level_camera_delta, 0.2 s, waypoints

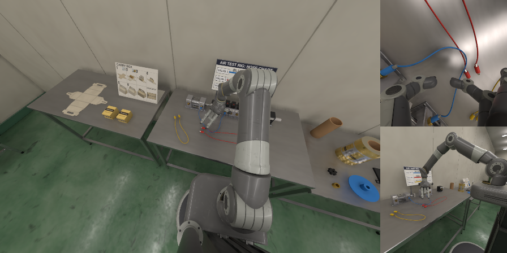R 196 813 623, -10 99 -9, -73 -13 -67, 26, tips 0 -26 158, 30 125 157, 0 23 160, -30 125 157. Base. Camera 888, 0 83 56, 100 0 0

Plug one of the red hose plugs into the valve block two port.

R470504486506467495501t500500500i500500500m500500499r500500500 B500500500
